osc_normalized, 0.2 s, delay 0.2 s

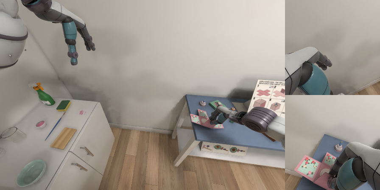R 603 -411 75, 2 21 -98, 99 -16 -1, 0, tips 22 48 152, 28 64 154, 6 66 154. L 601 291 495, 0 0 -100, -100 0 0, 119, tips 21 14 152, 30 -130 154, 6 -130 154. Base. Camera 188 7 667, 72 6 -69, 9 -100 0

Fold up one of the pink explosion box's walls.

[-0.053, 0.016, -0.022, -0.076, -0.260, -0.010, 1.00, 0.000, 0.000, 0.000, 0.000, 0.000, 0.000, 0.000, 0.000, 0.000, 0.000, 0.000, 0.000, 0.000, 0.000, 0.000, -1.00, 0.000, 0.000, 0.000, 0.000, 0.000, 0.000, 0.000, 0.000, 0.000, 0.000, 0.000, 0.000]
